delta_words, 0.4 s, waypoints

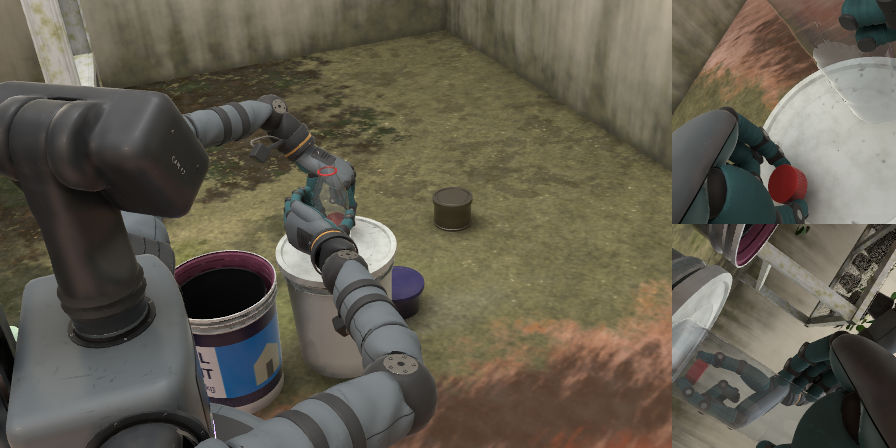R -62 589 1008, 37 9 93, -93 1 37, 51, tips 14 14 124, 20 80 125, 4 80 125, -13 80 121, -27 78 109. L -60 674 1131, 0 100 0, -95 0 31, 15, tips 16 -28 124, 16 -69 125, 6 -46 63, -10 -43 56, -22 -41 51. Camera 927, -5 52 86, 100 9 0

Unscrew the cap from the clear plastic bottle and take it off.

R down 2 tipaway 0 close 15t503520496i500490499m500495499r501496499l500500500 L right 1 down 2 near 3 close 15t501491498i501509498m500500500r500501501l500500500
